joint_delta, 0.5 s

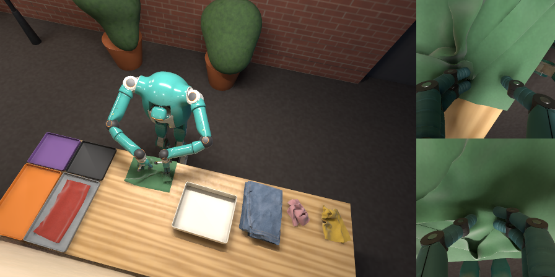R joints 73 26 -68 78 -110 85 -26, 479 -29 817, 1 1 -100, 0 -100 -1, 24, tips 0 -22 145, 12 19 146, -12 19 145. L joints 71 46 -74 98 -105 80 -94, 441 132 821, 0 0 -100, -94 -34 0, 46, tips 0 32 145, 12 -31 147, -12 -30 146. Torso joints 486. Base. Camera 1027 499 2483, -48 -6 -87, -23 97 5

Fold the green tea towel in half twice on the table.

R498499498497500501500501t500501500i500502501m500502501 L498498499496499498497501t500500500i500500500m500500500
